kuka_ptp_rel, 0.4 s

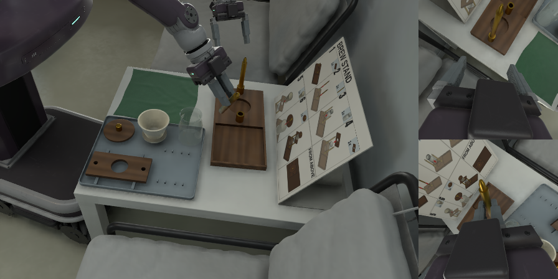R joints -33 30 66 35 -55 30 107, 586 49 213, 62 -8 -78, -42 -88 -24, 15. L joints 43 51 41 50 50 53 -131, 495 405 138, 39 -48 -79, -78 -63 0, 94. Torso joints 477. Base. Camera 743 -652 844, -18 65 -74, 94 34 6

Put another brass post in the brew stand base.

R: PTP_REL {A1 -6.66, A2 8.52, A3 2.80, A4 -12.28, A5 -16.93, A6 5.23, A7 8.78}
R: GRIP(0.5)
